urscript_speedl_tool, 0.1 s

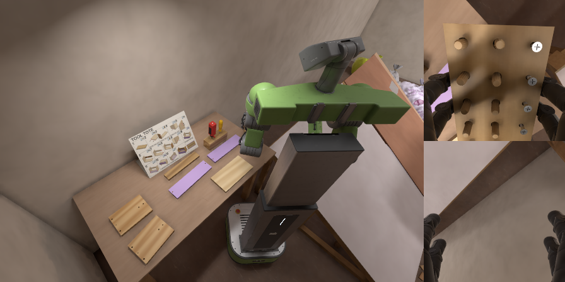R 618 878 1098, -1 84 55, -100 0 -1, 126, tips 18 -74 147, 18 74 147, -18 74 147, -18 -74 147. L 321 1031 1109, -1 100 -1, 100 1 -3, 84, tips 18 52 147, 18 -48 147, -18 -48 147, -18 51 146. Base. Camera 1158, 3 74 68, 100 -3 0

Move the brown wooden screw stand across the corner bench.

speedl(in_tool([0.003, 0.007, -0.007, 0.00, 0.00, 0.00]), a=5) # right
rq_move(0) # right
set_thumb([0.000, 0.000, 0.000]) # right
set_index([0.000, 0.000, 0.000]) # right
set_middle([0.000, 0.000, 0.000]) # right
set_ring([0.000, 0.000, 0.000]) # right
speedl(in_tool([-0.005, -0.006, -0.002, 0.00, 0.00, 0.00]), a=5) # left
rq_move(116) # left
set_thumb([0.000, 0.000, 0.000]) # left
set_index([0.000, 0.000, 0.000]) # left
set_middle([0.000, 0.000, 0.000]) # left
set_ring([0.000, 0.000, 0.000]) # left
set_base([-0.159, 0.095, 0.31])
